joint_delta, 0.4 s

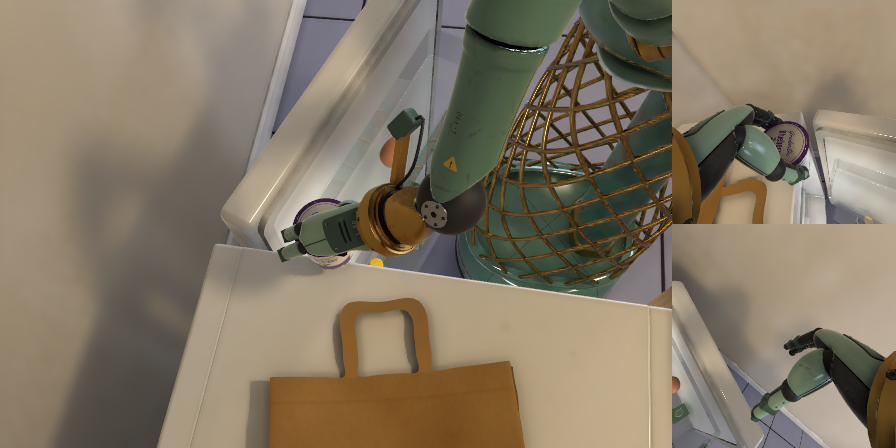R joints 153 11 68 103 113 70 -97, 359 6 1091, 0 0 -100, 100 0 0, 81, tips 13 -10 103, 18 89 104, 3 89 105. L joints 147 21 -48 117 -77 42 80, 374 375 928, 23 -37 -90, -85 -52 0, 55, tips 13 -6 104, 18 -73 105, 3 -74 105. Torso joints 655. Camera 254 611 1518, 17 -38 -91, -98 -18 -10

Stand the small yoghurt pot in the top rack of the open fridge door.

R500496501497501500501500 L418298679724999550346486t500490500i500507500m500505499
